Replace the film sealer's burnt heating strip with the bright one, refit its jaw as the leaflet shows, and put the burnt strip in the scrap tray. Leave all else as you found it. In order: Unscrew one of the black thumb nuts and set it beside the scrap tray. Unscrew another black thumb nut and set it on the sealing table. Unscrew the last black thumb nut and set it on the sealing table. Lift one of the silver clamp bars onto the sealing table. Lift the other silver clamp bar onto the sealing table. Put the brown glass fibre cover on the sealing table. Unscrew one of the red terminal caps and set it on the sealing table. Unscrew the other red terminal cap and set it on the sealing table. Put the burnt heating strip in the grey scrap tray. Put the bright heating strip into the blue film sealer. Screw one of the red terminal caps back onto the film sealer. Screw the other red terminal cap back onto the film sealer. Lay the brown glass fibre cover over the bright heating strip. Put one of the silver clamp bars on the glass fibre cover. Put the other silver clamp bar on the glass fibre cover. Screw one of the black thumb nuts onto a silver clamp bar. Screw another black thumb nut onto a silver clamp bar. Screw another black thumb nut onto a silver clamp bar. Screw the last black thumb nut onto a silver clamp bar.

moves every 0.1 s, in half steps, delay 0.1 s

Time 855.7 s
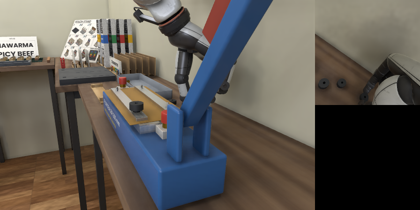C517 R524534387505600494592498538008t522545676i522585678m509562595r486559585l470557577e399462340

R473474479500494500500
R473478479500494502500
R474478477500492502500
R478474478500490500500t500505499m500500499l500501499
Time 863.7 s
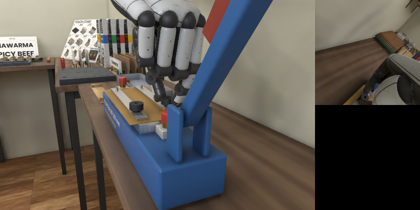C517 R506516346497600495567498425006t522546676i522584678m510563589r486561580l468559573e379458335

R500502500497538504500
hold
R498502498499504504500
Rt502510497i501493498
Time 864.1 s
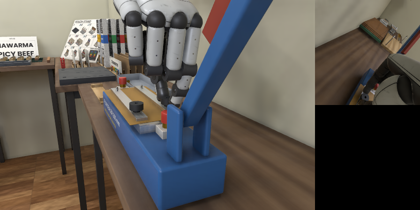C517 R507516346495600495548498412006t521546676i522584678m510563589r486561580l468559573e387459338

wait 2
Rt501506499i501496499
Rt500501500i500499500
Rt500499500i500501500
Rt500499500i500502500
Rt500498500
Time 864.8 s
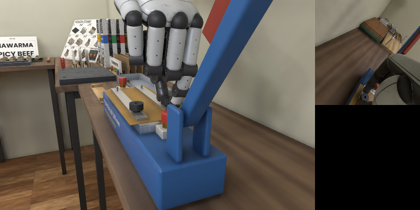C517 R507517346494600495548498412009t522544676i522585678m510563589r486561580l468559573e388459338

Rt500498500i499503500
Rt500494500i499507500m500500503r500499502l501498503
Rt500495500i499507500m500500506r500495505l501497504
Rt500498500m499499505r500497508l501498507
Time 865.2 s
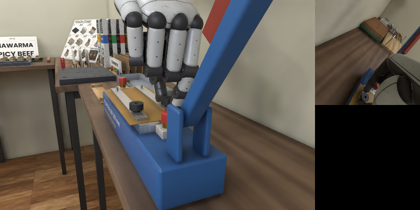C517 R507517346494600495548498412016t521540676i522591678m510563591r486560581l469557574e388459338

Rm499499510r500499505
Rm499500506r500500503l501500503
R498498502m500501505r500500503l501500502
R496496501500492500500m500500503l500500502
